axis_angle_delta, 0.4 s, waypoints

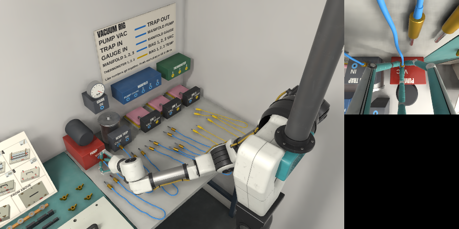R 719 78 38, 85 -6 -52, 32 85 42, 11, tips 0 -10 199, 12 7 199, -10 7 199. Base. Camera -149 555 1101, 51 -57 -64, -74 -67 0

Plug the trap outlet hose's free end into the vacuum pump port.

position: -0.1 0.0 -0.1; rotation: -0.05 0.99 -0.10 0.3; gripper: 0.0; thumb: 0.0 -0.1 0.0; index: 0.0 0.1 0.0; middle: -0.1 0.0 0.0
base: 0.0 0.0 0.0
